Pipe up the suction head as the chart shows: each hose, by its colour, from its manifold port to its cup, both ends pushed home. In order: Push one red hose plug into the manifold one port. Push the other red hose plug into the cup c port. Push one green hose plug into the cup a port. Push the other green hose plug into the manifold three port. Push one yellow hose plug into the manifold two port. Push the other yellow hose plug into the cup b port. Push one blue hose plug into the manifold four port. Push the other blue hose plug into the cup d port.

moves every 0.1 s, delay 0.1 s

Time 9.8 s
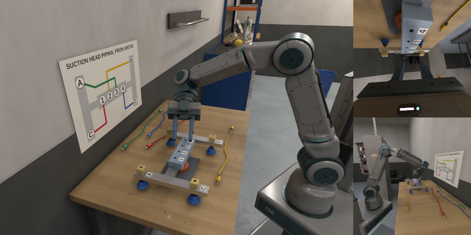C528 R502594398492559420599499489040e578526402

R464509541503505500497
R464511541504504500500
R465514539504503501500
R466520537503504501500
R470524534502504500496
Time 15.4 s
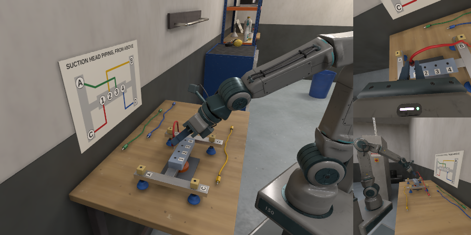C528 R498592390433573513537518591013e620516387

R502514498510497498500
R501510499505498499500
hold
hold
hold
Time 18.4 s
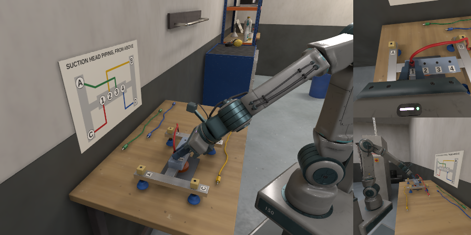C528 R498603388436573523533500594013e613516387

hold
hold
R500501500500500500510
hold
hold
hold
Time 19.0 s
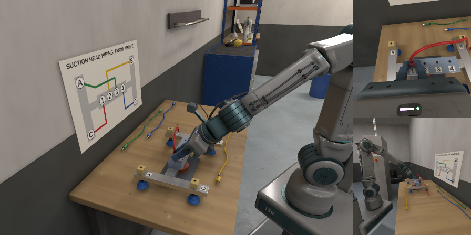C528 R498603388435573523533500594023e613516387

R506495498501499499500
R518487495502498499500
R526482505506495497500
R525483527512491493500
R519488542515488491500
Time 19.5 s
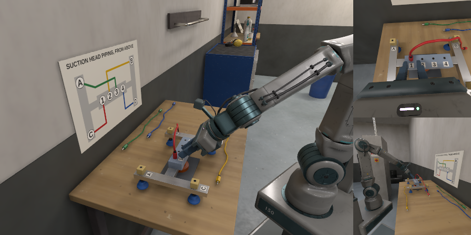C528 R505598388436573524529495595023e622516385

R514492544516486489500
R511495539517485489500
R508497536517484489500
R506498532516484488500
R504499528515485488500
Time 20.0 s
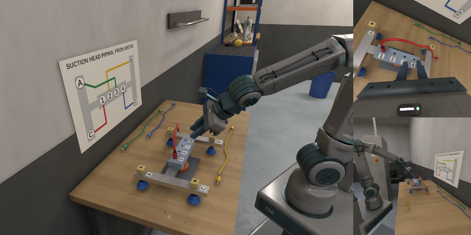C528 R513594410444577530499464593023e629517388

R503502525515484488500
R502503522515484487500
R500504520514484487500
R499505517513483487500
R500506516512483487500
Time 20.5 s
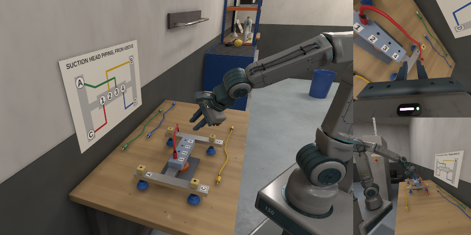C528 R514595423453581535462446575023e625517390

R499506514512483487500
R498506512511482486500
R497507510510482486500
R497507510510482487500
R497507508510482486500
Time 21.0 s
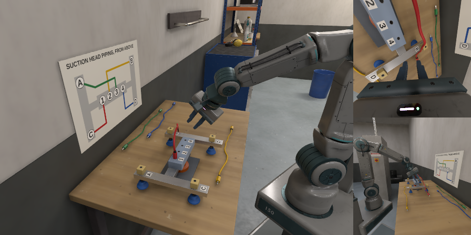C528 R514598430462585537427448544023e618516392

R497506507509482486503
R497507506508481486500
R498505504506485490500
R499502502503493495500
hold
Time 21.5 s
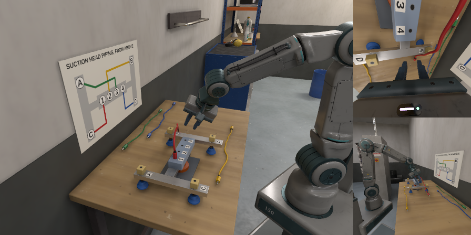C528 R512602434470587539407464509026e610517392

hold
hold
hold
R496507512498504499497
R492515524497507499500
R488521533498506499500
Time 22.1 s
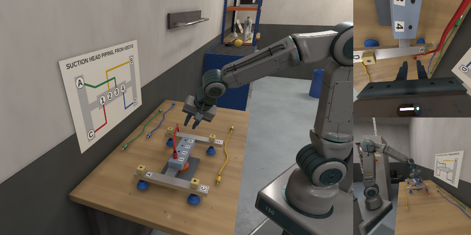C528 R511604438473588539407466512023e608517392

R488523536499505499500
R488524532499504499500
R489525526499503500500
R491524515
R492523505500500500500e482507507
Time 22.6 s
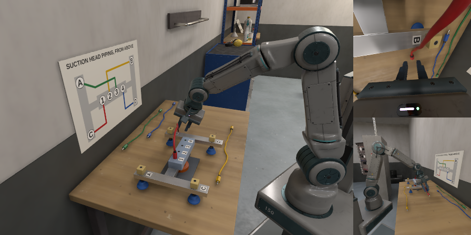C528 R506617454478590539407468520023e590521396

R494517501
R496510501
R498506500
hold
R500501500
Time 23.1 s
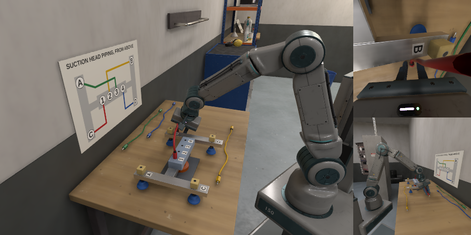C528 R503624455478590538407468520023e583523398

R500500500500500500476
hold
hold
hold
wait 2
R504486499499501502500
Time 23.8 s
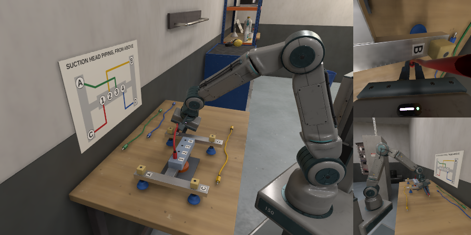C528 R503624455478590538407468520013e583523398

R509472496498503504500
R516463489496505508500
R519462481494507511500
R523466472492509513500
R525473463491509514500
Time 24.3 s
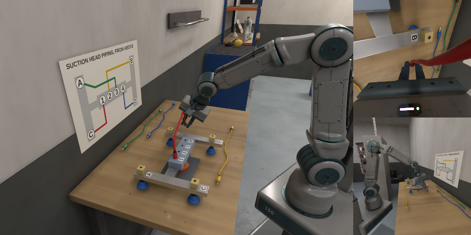C528 R510608449468588535415457531014e599518395

R523480456489508513500
R520484452487508512500
R515490449486508511500
R512494447485508510500
R509497446483507509500
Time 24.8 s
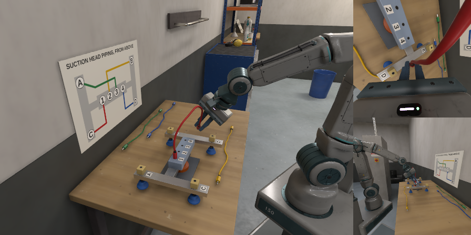C528 R520599423452585522434448554013e628517390

R506498446482507508500
R503499445481507507500
R500498444481506505500
R496495445480506504500
R492494446479506502500
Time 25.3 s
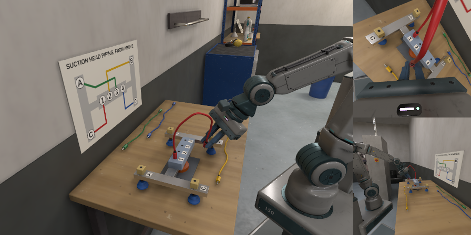C528 R522597393442581502449462578013e640519390

R486491449479505501500
R482490453480504499500
R481495460482504498500
R483502467485503498500
R488509479489502499500
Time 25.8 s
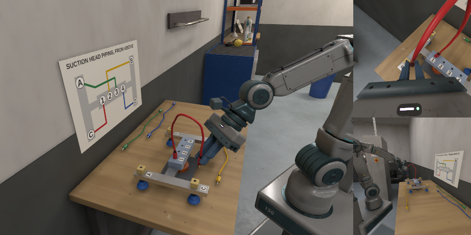C528 R514594369441578480458492591013e633518392

R493513489494501499500
R497510496
hold
R500500500
hold
hold
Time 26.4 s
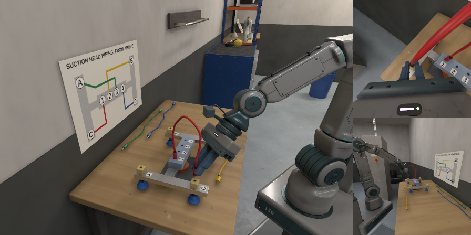C528 R512598364442577475460500591013e626517392

R500501500500500499500
R501502500
R501503500500500498500
R501503500501500498500
R500504500
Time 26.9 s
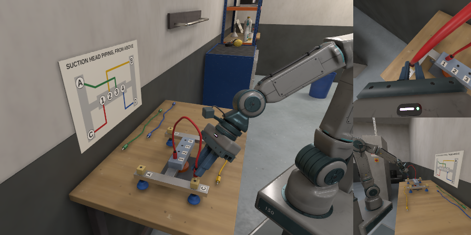C528 R512599364443579475460500592013e626517392

R500505501500500499500
R500508501
R499511500
R500513499
R500516499
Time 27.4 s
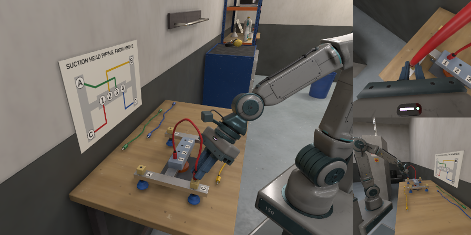C528 R512602365444579475460500592013e624517392

R500515499
R500515499
R501511500
R501510500
R501505500
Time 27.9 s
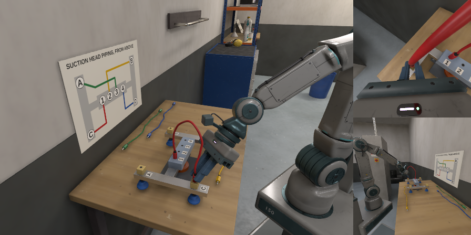C528 R512604364442578475460500592013e623516392

R501500500
R501498500
hold
R501500500
R501501500
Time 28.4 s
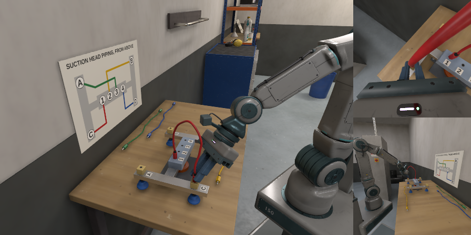C528 R512604364444579475460500592013e623517392

R501502500
hold
hold
R501502500500500499511
hold
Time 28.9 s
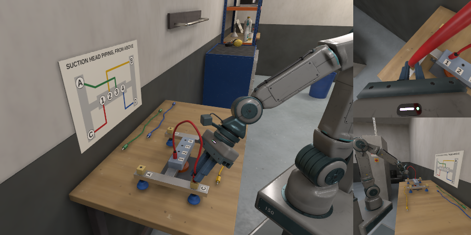C528 R512604364444579475460500592013e623516392

hold
hold
R506495503500501500500
R518486509498503499500
R521481523494508496500e532503502
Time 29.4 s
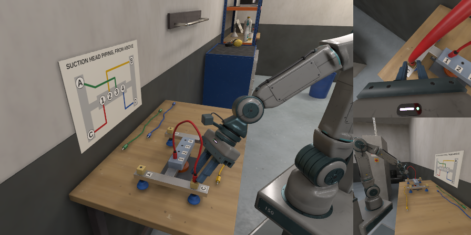C528 R514603365444579475461501592024e624517392

R513483539489516493500
R501487549485521491500
R494490551484522490500
R486493548484522490503
R477495543484522490500
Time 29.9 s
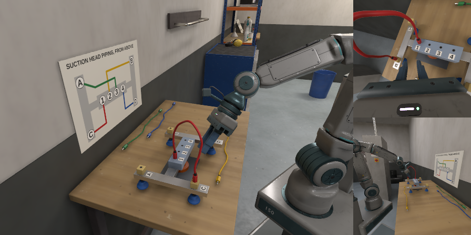C528 R517595388447581474495527596024e632517392

R469496537484522490500
R464497530484522490500
R461498523484522491504
R460498519484523491500
R460499515484523491500
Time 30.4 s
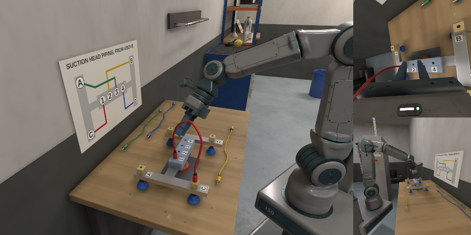C528 R499593405450582471539551576028e610517393

R461500513484522492500
R462500511483522492500
R462500511483522492500
R463502512484522492503
R465504513484523492500
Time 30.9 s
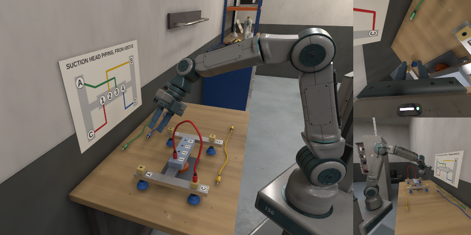C528 R478594412450580467573559534028e587521395

R467505514483522493500
R468506514482522493500
R470507515482522492500
R472509516483522492500
R474512517482521493503
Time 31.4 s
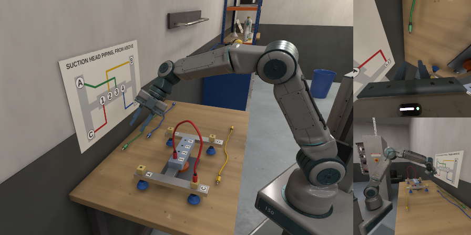C528 R461597421447576463585549481031e569530399

R476515517482521493500
R479518517482521492500
R482520515481521493500
R485523513481521493500
R488525510480520493500
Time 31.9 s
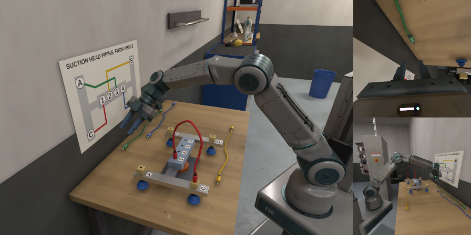C528 R449607429442571459573523435034e556541405

R492526506483516494500
R496525504488511495500
R498518502494506497500
hold
hold
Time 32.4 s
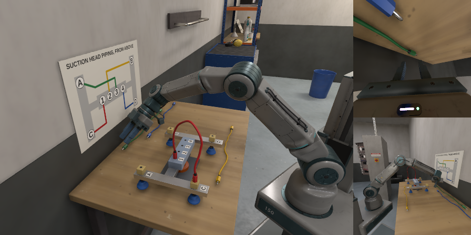C528 R446619432439566457557500418034e550547409

hold
R500500499500500500500
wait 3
R500500499
hold
hold
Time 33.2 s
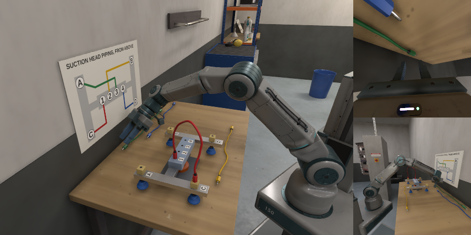C528 R446619432439566457557500418034e550547409

hold
R501505501
R501510501
R500513501501500499500
R500513500
R500510500
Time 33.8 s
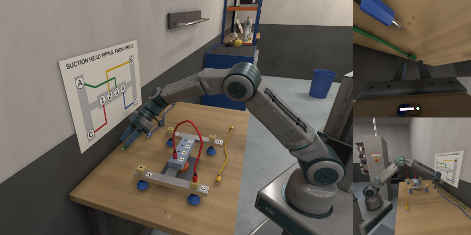C528 R446622432439567458557500418034e549548410

R500507501
hold
hold
R500500500500499500466
hold
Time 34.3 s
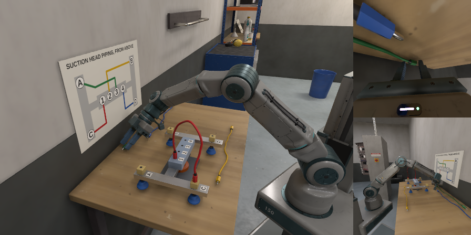C528 R446626432439567458557500418034e548549410

R500500500500500500500
hold
hold
hold
hold
R500487496501499500500
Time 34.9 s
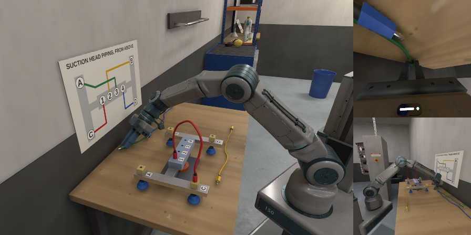C528 R446626432440567457558500418014e548549410

R499473490503498499500
R498469475507495497500
R496475461511492496500
R496482452514490495500
R501487449515489495500
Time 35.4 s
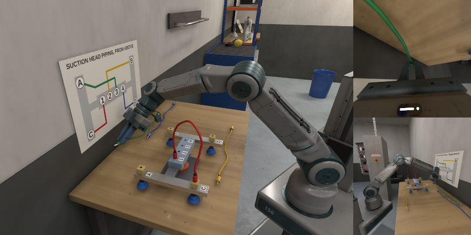C528 R445614422445573460564506423014e551545402

R508488449517488495500
R515487452519487494500
R519485458519486494500
R521486465519486495500
R522487472519485496500
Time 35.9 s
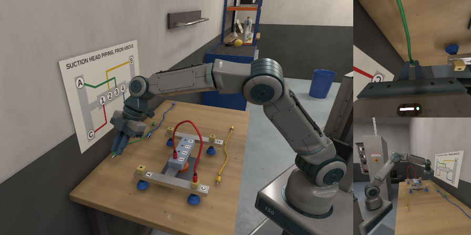C528 R450607396462589476581520445013e556539384

R522488475520485496500
R520489478520485496500
R519489480519485496500
R518490483519485496500
R518492485519485496500
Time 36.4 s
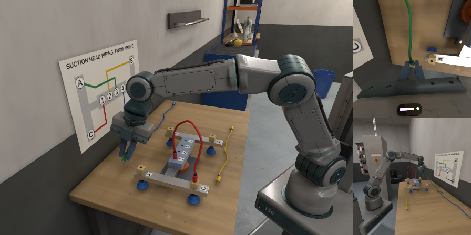C528 R461600382472596500594528480013e565534371

R517492487520485497500
R516492489520485497500
R515493490519485498500
R515495491519485498500
R514496494519485498500
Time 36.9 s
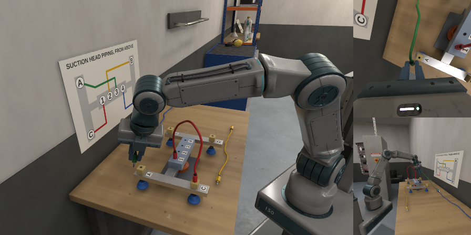C528 R470595375474592528596522517013e574532362

R512499497519484497500
R506503503519484497500
R500506509518485498500
R495509511515489499500
R493509511510492500500
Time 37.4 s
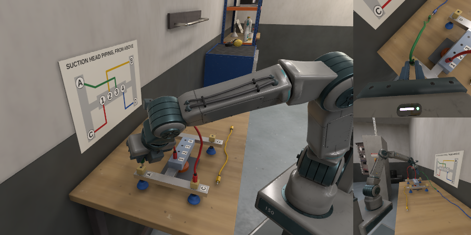C528 R474595375466580549586506550013e581530356

R495505507505496500500
hold
R500500500
R500500500500500500500
hold
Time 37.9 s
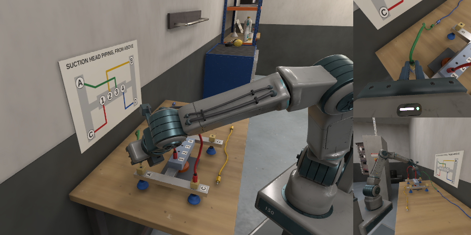C528 R472598378463575554582500557013e580531355

hold
hold
R500500501
hold
hold
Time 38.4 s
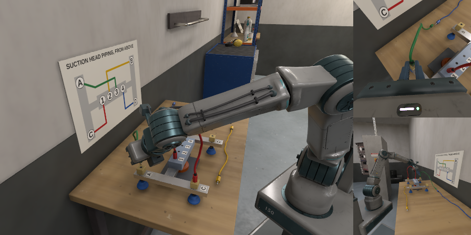C528 R472598378463575554582500557013e580531355

hold
R500501500
R500502500
R501503499
R501503499
